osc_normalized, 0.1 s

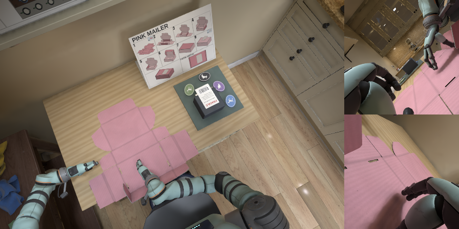R 331 64 888, 11 2 -99, 98 18 11, 81, tips 14 -16 100, 18 89 104, 3 90 105. L 452 252 940, 0 -59 -81, -1 81 -59, 21, tips 13 -16 90, 14 -62 92, 5 -37 62. Base. Camera 262 -54 1940, 24 -12 -96, -45 -89 0

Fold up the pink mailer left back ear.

[-0.003, -0.002, 0.009, 0.018, -0.089, 0.006, -1.00, -0.006, 0.012, 0.012, 0.000, 0.000, 0.000, 0.000, 0.000, 0.000, 0.000, 0.000, 0.000, 0.000, 0.000, 0.000, 0.48, 0.000, 0.000, 0.000, 0.000, 0.000, 0.000, 0.000, 0.000, 0.000, 0.000, 0.000, 0.000]
